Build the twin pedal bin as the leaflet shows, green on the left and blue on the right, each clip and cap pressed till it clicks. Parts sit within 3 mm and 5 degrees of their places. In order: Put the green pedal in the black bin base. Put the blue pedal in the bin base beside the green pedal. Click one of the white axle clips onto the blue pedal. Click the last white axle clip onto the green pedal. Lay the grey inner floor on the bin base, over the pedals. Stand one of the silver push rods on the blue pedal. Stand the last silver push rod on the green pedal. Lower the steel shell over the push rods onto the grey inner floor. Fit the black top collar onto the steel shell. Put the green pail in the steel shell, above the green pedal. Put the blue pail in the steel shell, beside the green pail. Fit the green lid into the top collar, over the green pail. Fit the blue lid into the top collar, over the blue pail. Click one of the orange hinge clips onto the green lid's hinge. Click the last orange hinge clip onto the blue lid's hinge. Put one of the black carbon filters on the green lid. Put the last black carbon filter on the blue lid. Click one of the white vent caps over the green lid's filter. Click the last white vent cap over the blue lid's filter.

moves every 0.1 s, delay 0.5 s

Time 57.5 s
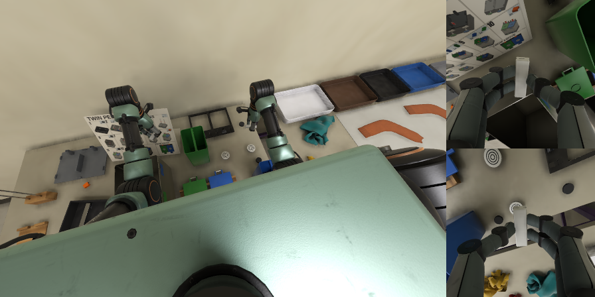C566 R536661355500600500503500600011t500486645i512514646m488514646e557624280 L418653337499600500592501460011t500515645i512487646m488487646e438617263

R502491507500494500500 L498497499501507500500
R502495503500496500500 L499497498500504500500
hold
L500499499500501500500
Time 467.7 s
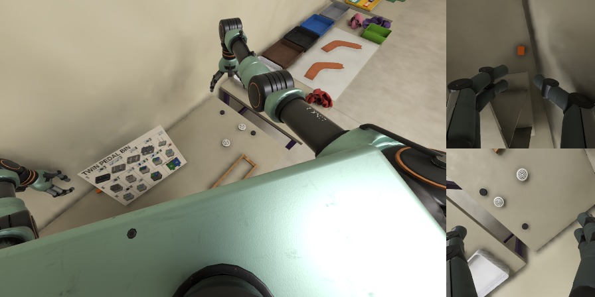C566 R506637394499599487400498492126t500416640i512582642m488583641e532577325 L316679282499600501452498588035t500527645i512475647m488475647e379596236

R502501497e500501501 L502500498e500502503
Re500502501 L502500499e500503503
R502501498 L502500499e500503504
R502501498 L501500499e500501504
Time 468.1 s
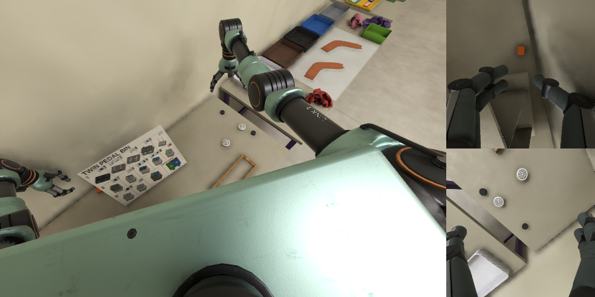C566 R506637394499599487400498492126t500416640i512582642m488583641e532576325 L316680282499600501452498588035t500527645i512475647m488475647e379596237

R502501498 L502501498e500502504
R502502497 L502501499e500502504
R502501498 L502501499e500502504
R502502497 L502501499500500500500e500503504
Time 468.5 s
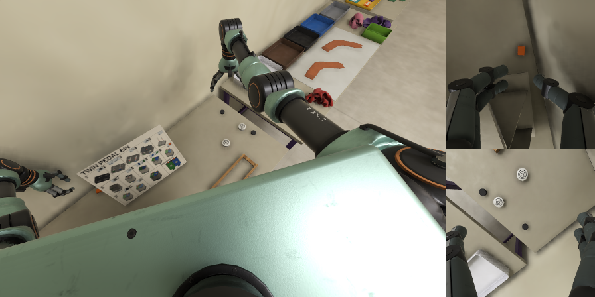C566 R507637394499599487400498492126t500416640i512582642m488583641e532577325 L316679282499600501452498588035t500527645i512475647m488475647e379596237

R502501498 L502501499e500503504
R502502498 L502501499e500503503
R502502498 L502501499e500502503
R502503498 L502502498e500502503
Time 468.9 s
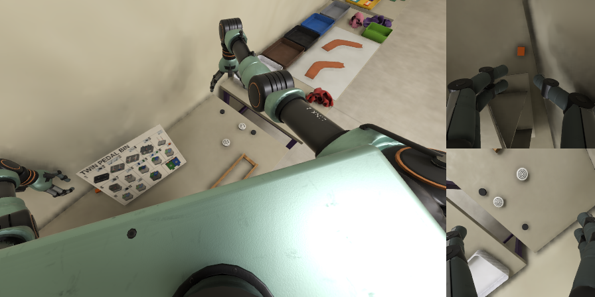C566 R507637394499599487400498492126t500416640i512582642m488583641e532576325 L316679282499600501452498588035t500527645i512475647m488475647e379596237

R502503497 L502502498e500503504
R502502498 L502502499e500503504
R502503497 L502502499e500503504
R502502498 L502502499e500503504
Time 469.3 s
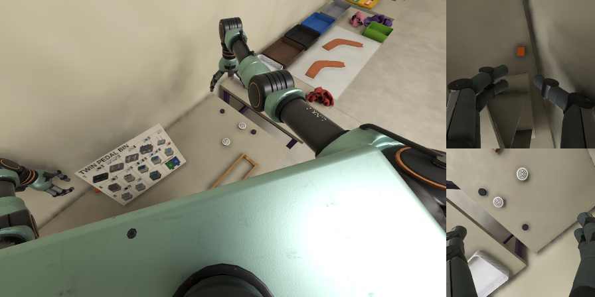C566 R507636394499599487400498492126t500416640i512582642m488583641e532576325 L316679282499600501452499588035t500527645i512475647m488475647e379596237

R502503498 L502502499e500504503
R502503498 L502502499e500504503
R502503498 L502502499e500504503
R502503498 L501502499e500504504
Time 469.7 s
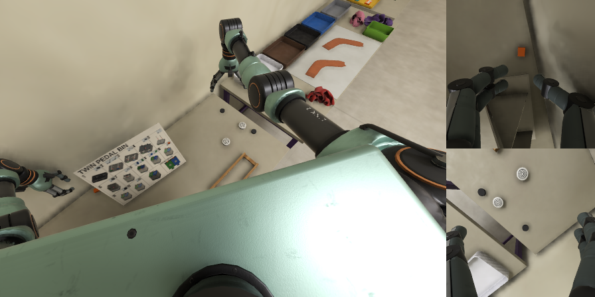C566 R507637394499599487400498492126t500416640i512582642m488583641e532577325 L316679282499600501452499588035t500527645i512475647m488475647e379596237

R502503498 L501503499e500504504
R502504497 L502503499e500504504
R501504497 L502503498e500504503
R501504498 L502503498e500504503
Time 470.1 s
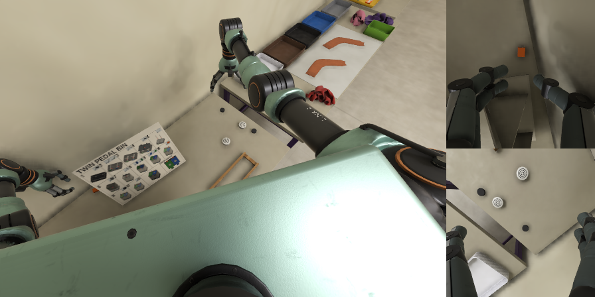C566 R507637394499599487400498492126t500416640i512582642m488583641e532576325 L316679282499600501452499588035t500527645i512475647m488475647e379596237

R502503498 L502503499e500504503
R502503498 L502503499e500504504
R502504498 L502503499e500504504
R502504498 L502503499e500505504
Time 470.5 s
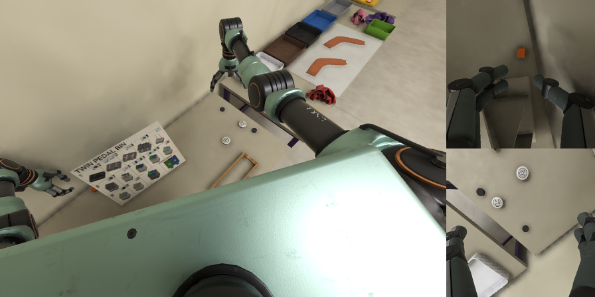C566 R507637394499599487400498492126t500416640i512582642m488583641e532576325 L316679282499600501452499588035t500527645i512475647m488475647e379596237

R502504497 L502503499e500505503
R502504497 L502503499e500505503
R502504498 L502503499e500505504
R502505498 L502504499e500505504
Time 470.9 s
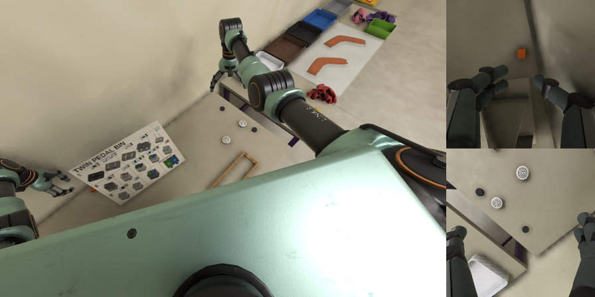C566 R507637394499599487400498492126t500416640i512582642m488583641e532576325 L316679282499600501452499588035t500527645i512475647m488475647e379596237

R502505498 L502504499e500505504
R502505498 L502504499e500505504
R502504498 L502504499e500505504
R502504498 L502504499e500505503
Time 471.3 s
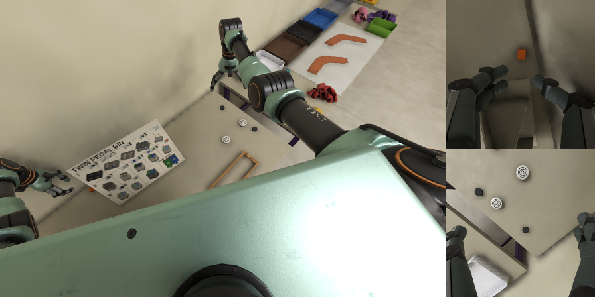C566 R507637394499599487400498492126t500416640i512582642m488583641e532577325 L316679282499600501452499588035t500527645i512475647m488475647e379596237

R502504498 L501503499e500505503
R502505498 L501503498e500505503
R501504498 L502504498e500505503
R501504497e499503501 L502504499e500505504
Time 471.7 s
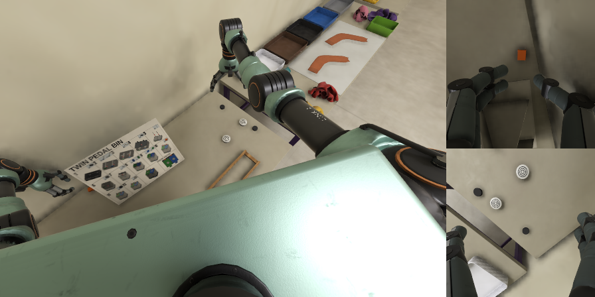C566 R507637394499599487400498492126t500416640i512582642m488583641e532576325 L316679282499600501452499588035t500527645i512475647m488475647e379596237

R502504497e500504501 L502504500e500505504
R502505497e500504501 L502504499e500505504
R502505498e500502501 L502504499e500506503
R502505498e499502501 L502504499e500506503
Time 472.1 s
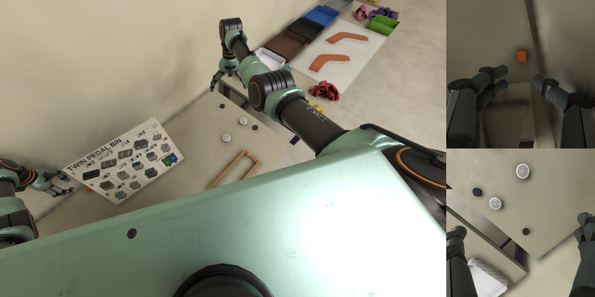C566 R507637394499599487400498492126t500416640i512582642m488583641e532576325 L316679282499600501452499588035t500527645i512475647m488475647e379596237

R502505498e500502502 L502504499e500506503
R502504498e500502501 L501504498e500505503
R502505498e500502501 L501504498e500505504
R502505498e500502501 L502503499e500505504
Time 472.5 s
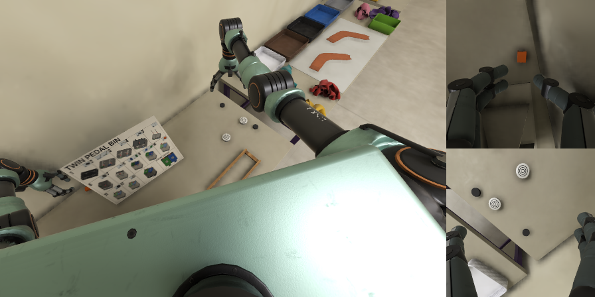C566 R507637394499599487400498492126t500416640i512582642m488583641e532577325 L316679282499600501452499588035t500527645i512475647m488475647e379596237

R502505498e499502501 L502504499e500505503
R502504498e499503501 L502504499e500506503
R501504498e499502501 L502504499e500505504
R501504498e499502501 L502504499e500505504
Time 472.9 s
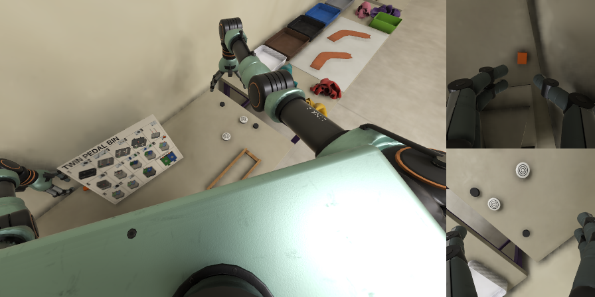C566 R507637394499599487400498492126t500416640i512582642m488583641e532576325 L316679282499600501452499588035t500527645i512475647m488475647e379596237

R501505498e499502501 L502504499e500505504
R502505498e500503501 L502504499e500505503
R502504498e500502501 L502503499e500505503
R502504498e500502501 L501503499e500505503
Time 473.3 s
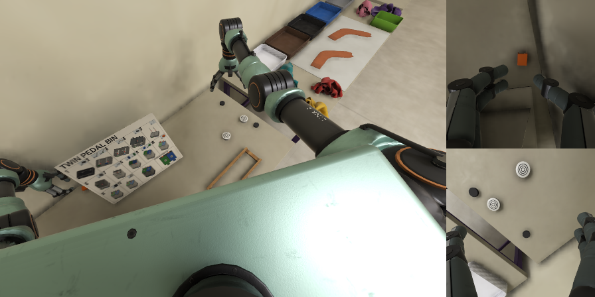C566 R507637394499599487400498492126t500416640i512582642m488583641e532576325 L316679282499600501452499588035t500527645i512475647m488475647e379596237

R502504498e500502501 L501503499e500504504
R502505498e500502501 L502504499e500504504
R502504498e500502501 L502504499e501504503
R502504497e500502501 L502504499e500505503
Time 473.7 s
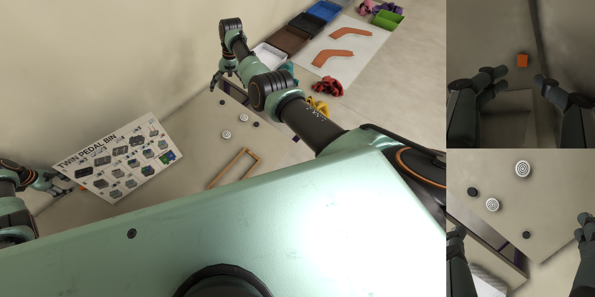C566 R506637394499599487400498492126t500416640i512582642m488583641e532576325 L316679282499600501452499588035t500527645i512475647m488475647e379596237

R502504497e500502501 L502503499e500505503
R501504498e499502501 L502503499e500504503
R501504498e499501501 L502503499e500504503
R502504498e499501501 L501503499e500504503
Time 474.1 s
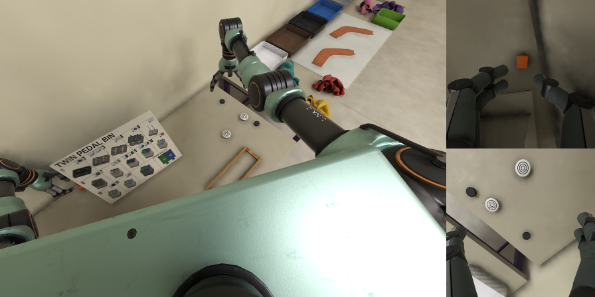C566 R507637394499599487400498492126t500416640i512582642m488583641e532576325 L316679282499600501452499588035t500527645i512475647m488475647e379596237

R502503498e500501501 L501503499e500504503
R502503498e500501501 L502503499e500504503
R502503498e500501501 L502502499e500504503
R502504498e500501501 L502502499e500504503
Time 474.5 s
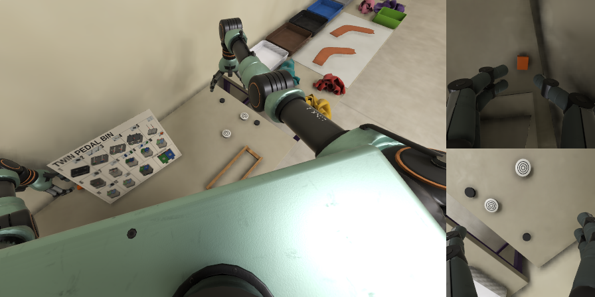C566 R506637394499599487400498492126t500416640i512582642m488583641e532577325 L316679282499600501452499588035t500527645i512475647m488475647e379596237

R502504498e500501501 L501503499e500504503
R501503498e499501501 L501503499e500504503
R501502498e499500501 L502502499e500503503
R501502498e500500501 L502502499e500503503
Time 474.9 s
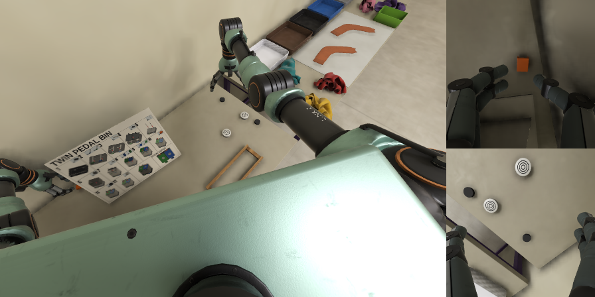C566 R507637394499599487400498492126t500416640i512582642m488583641e532576325 L316679282499600501452499588035t500527645i512475647m488475647e379596237

R502503498e500500501 L502502498e500503503
R502503498e500501501 L502502499e500503503
R502503498e500500501 L502501499e500503503
R502502498e500500501 L501501499e500503504
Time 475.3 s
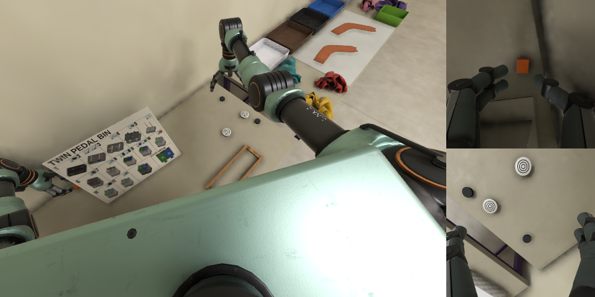C566 R506637394499599487400498492126t500416640i512582642m488583641e532576325 L316679282499600501452499588035t500527645i512475647m488475647e379596237

R502502498e500500501 L501502499e500502504
R502502498e500500501 L501502499e500502504
R502502498e500500501 L502501499e501503503
R502502498e500500501 L502501499e500503503
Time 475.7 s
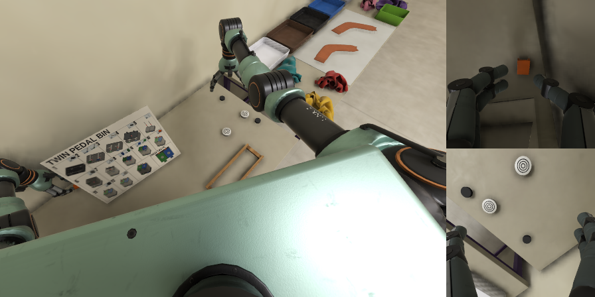C566 R506637394499599487400498492126t500416640i512582642m488583641e532576325 L316679282499600501452499588035t500527645i512475647m488475647e379596237

R501501498 L502501499e500502503
R501501498 L502501499e500502503
R501501498 L502500499e500502503
R502502497 L502500499e500502503
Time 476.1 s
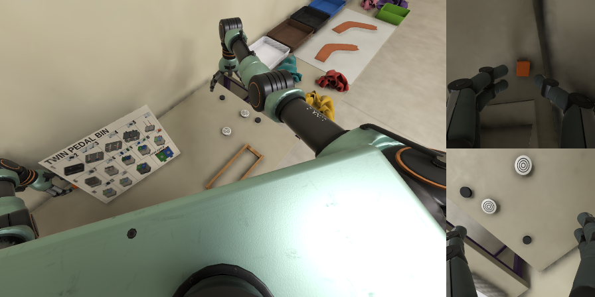C566 R507637394499599487400498492126t500416640i512582642m488583641e532576325 L316679282499600501452499588035t500527645i512475647m488475647e379596237

L501500499e500501504
R502501498 L502501499e500501504
L502500499e500501503
R502501498 L502500499e500501503
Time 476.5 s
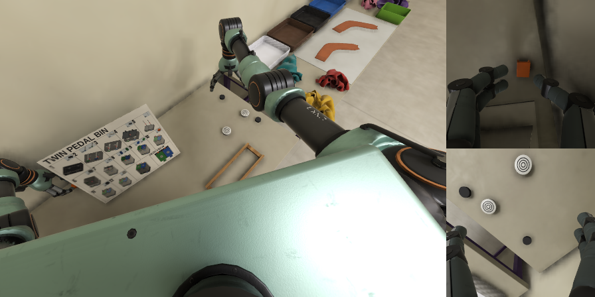C566 R506636394499599487400498492126t500416640i512582642m488583641e532576325 L316679282499600501452499588035t500527645i512475647m488475647e379596237

Le500501503
R502501498 L501499499
L501499499
L502499499
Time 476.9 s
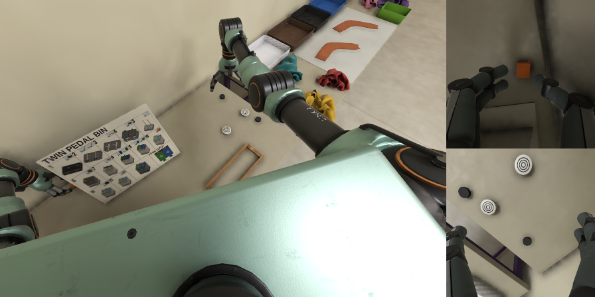C566 R506637394499599487400498492126t500416640i512582642m488583641e532576325 L316679282499600501452499588035t500527645i512475647m488475647e379596237

L502499499
R501500498
L502499499
L502499499
